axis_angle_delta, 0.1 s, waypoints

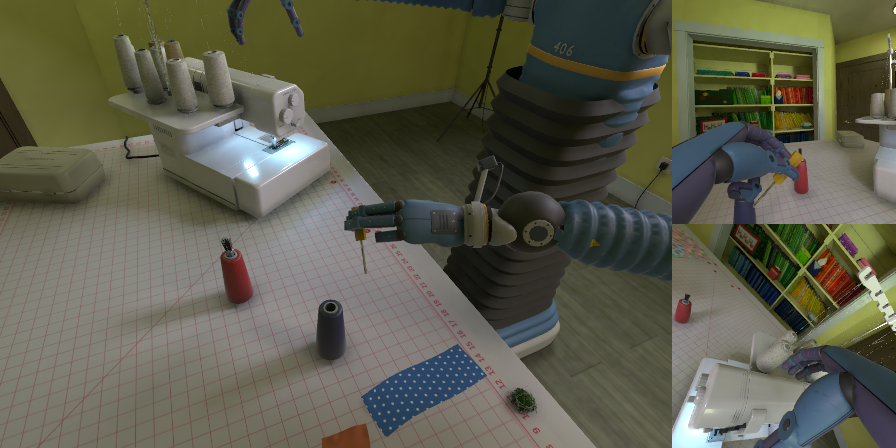R 810 -187 383, 0 0 -100, 100 0 0, 116, tips 15 -27 139, 23 111 142, 6 111 142, -11 112 137. L 788 302 195, 39 -73 -56, -88 -13 -45, 14, tips 17 -47 143, 19 -77 143, 5 -75 143, -9 -28 61. Camera 1022 726 581, -29 -72 -63, -93 38 0

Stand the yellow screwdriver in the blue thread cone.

right position: 0.0 0.0 0.0; rotation: 0.42 -0.88 0.21 0.1
left position: 1.4 1.0 0.8; rotation: -0.78 -0.09 0.62 8.0; gripper: 0.1; thumb: 0.0 -0.6 -0.1; index: 0.0 0.3 0.0; middle: 0.0 0.2 0.0; ring: 0.0 0.0 0.0
